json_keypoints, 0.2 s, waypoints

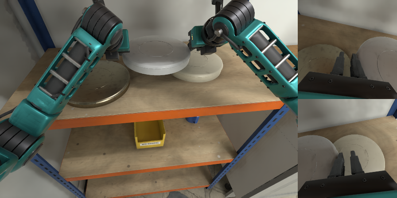R 601 -223 91, 76 -1 -65, 0 -100 1, 21. L 599 49 91, 77 2 -64, 2 -100 0, 21. Camera 121 -9 332, 71 -8 -70, -11 -99 0
{"right": {"points": [510.1, -222.3, 168.6, 601.4, -203.0, 90.6, 601.5, -243.5, 91.2]}, "left": {"points": [506.5, 46.6, 168.3, 599.0, 28.3, 91.3, 598.1, 69.4, 91.4]}}

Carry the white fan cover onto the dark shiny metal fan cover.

{"right": {"points": [507.9, -171.1, 167.2, 599.1, -147.5, 89.7, 600.0, -191.3, 89.8]}, "left": {"points": [489.0, 87.9, 167.3, 581.6, 67.6, 90.5, 580.6, 111.9, 90.3]}}
